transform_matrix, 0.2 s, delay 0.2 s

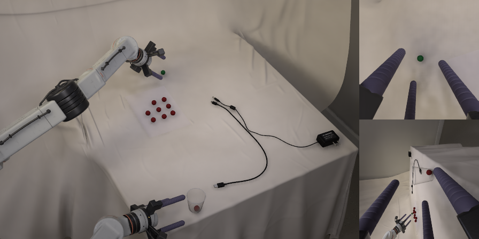R 717 368 66, 62 75 -24, 51 -62 -60, 87. L 433 1028 55, 34 59 -73, 57 -75 -34, 84. Camera 939 -553 1390, -17 69 -70, 96 28 4
right matrix: 0.595 0.510 0.621 0.717 -0.248 -0.619 0.746 0.368 0.764 -0.598 -0.242 0.066; gripper: 0.087
left matrix: 0.751 0.568 0.337 0.433 0.302 -0.749 0.590 1.028 0.587 -0.341 -0.734 0.055; gripper: 0.084

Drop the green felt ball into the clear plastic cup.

right matrix: 0.595 0.510 0.621 0.745 -0.248 -0.619 0.746 0.403 0.764 -0.598 -0.242 0.055
left matrix: 0.749 0.569 0.339 0.433 0.299 -0.747 0.594 1.028 0.591 -0.344 -0.730 0.054; gripper: 0.042
